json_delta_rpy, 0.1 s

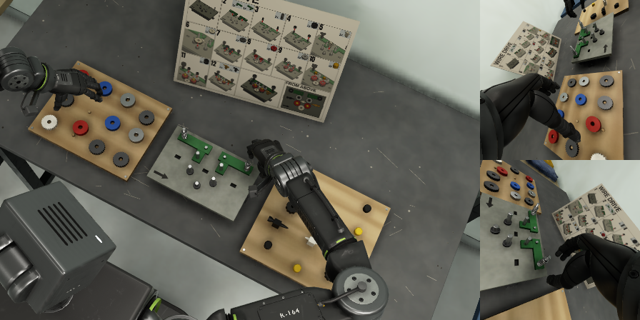R 526 -158 121, 1 2 -100, 66 75 2, 38, tips 13 14 105, 20 65 105, 6 65 105, -9 34 55, -18 33 48. L 450 282 144, 0 0 -100, -71 71 0, 81, tips 13 10 103, 18 -89 104, 3 -90 105, -11 -90 102, -24 -88 86. Base. Camera 34 -251 1396, 35 10 -93, 46 -89 8

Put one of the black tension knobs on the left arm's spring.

{"right": {"position": {"x": -2.6, "y": -21.3, "z": -3.6}, "rotation": {"roll": -0.1, "pitch": -0.1, "yaw": 1.6}, "grip": 0.49}}
